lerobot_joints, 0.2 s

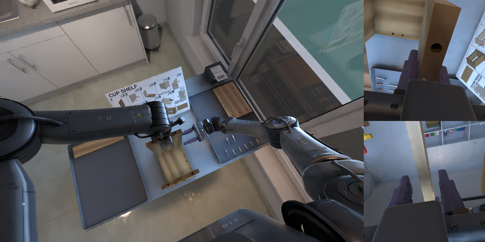R joints 31 32 -92 50 6 72 -145, 374 -106 138, 0 100 0, -100 0 -1, 42. L joints 97 0 -125 101 -54 1 -81, 375 -13 272, 0 0 -100, 100 -1 0, 20. Torso joints 659. Base. Camera 209 -21 964, 30 -13 -94, -40 -92 0
{"right_j1.pos": 31.0, "right_j2.pos": 31.8, "right_j3.pos": -92.4, "right_j4.pos": 50.3, "right_j5.pos": 6.3, "right_j6.pos": 71.8, "right_j7.pos": -144.7, "right_grip.pos": 45, "left_j1.pos": 96.9, "left_j2.pos": -0.4, "left_j3.pos": -125.3, "left_j4.pos": 100.9, "left_j5.pos": -54.2, "left_j6.pos": 0.6, "left_j7.pos": -81.2, "left_grip.pos": 21, "t1.pos": 659.2, "forward.pos": 0.0, "left.pos": 0.0, "turn_left.pos": 0.0}

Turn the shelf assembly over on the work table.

{"right_j1.pos": 31.1, "right_j2.pos": 30.2, "right_j3.pos": -92.8, "right_j4.pos": 51.2, "right_j5.pos": 6.6, "right_j6.pos": 69.1, "right_j7.pos": -144.5, "right_grip.pos": 45, "left_j1.pos": 97.1, "left_j2.pos": 0.0, "left_j3.pos": -125.2, "left_j4.pos": 101.2, "left_j5.pos": -53.9, "left_j6.pos": 0.7, "left_j7.pos": -81.8, "left_grip.pos": 0, "t1.pos": 659.5, "forward.pos": 0.1, "left.pos": 0.1, "turn_left.pos": 0.0}
